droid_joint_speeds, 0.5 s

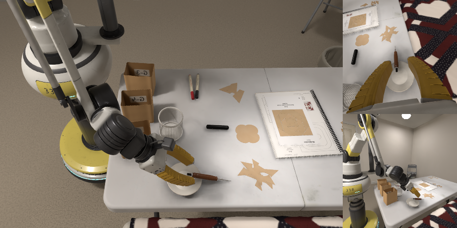R joints -32 51 157 38 67 -65, 485 453 105, 3 69 -73, 100 -2 2, 42. Torso joints 118. Camera 802 402 806, -59 0 -80, 1 100 -1

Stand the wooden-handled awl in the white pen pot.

[-0.01, 0.04, 0.02, 0.02, 0.00, 0.03, 0.63, 0.000]
